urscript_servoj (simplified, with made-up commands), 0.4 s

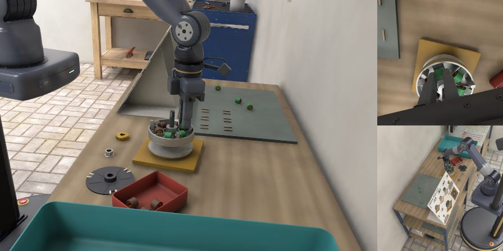R joints 8 58 69 0 53 -43, 598 -72 90, 0 0 -100, 58 -82 0, 14. Torso joints 587. Base. Camera 796 -796 445, -22 87 -44, 96 28 7
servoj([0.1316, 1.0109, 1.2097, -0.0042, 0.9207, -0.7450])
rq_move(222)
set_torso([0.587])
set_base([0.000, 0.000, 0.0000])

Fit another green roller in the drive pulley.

servoj([0.1328, 1.0233, 1.2056, -0.0012, 0.9160, -0.7488])
rq_move(255)
set_base([0.000, 0.000, 0.0001])
